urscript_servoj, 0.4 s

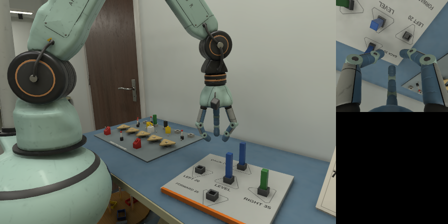R joints 34 23 119 6 33 -132, 361 -237 128, 4 -1 -100, -7 100 -1, 37, tips 0 -26 147, 23 13 147, -23 13 147. Torso joints 322. Base. Camera -153 -591 348, 66 72 -23, 73 -68 -4
servoj([0.5901, 0.3964, 2.0753, 0.0983, 0.5795, -2.3116])
rq_move(188)
set_thumb([0.000, -0.026, 0.147])
set_index([0.023, 0.013, 0.147])
set_middle([-0.023, 0.013, 0.147])
set_torso([0.322])
set_base([0.000, 0.000, 0.0000])

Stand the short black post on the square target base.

servoj([0.3601, 0.3911, 2.0956, 0.0673, 0.5621, -2.0451])
rq_move(187)
set_thumb([0.000, -0.027, 0.147])
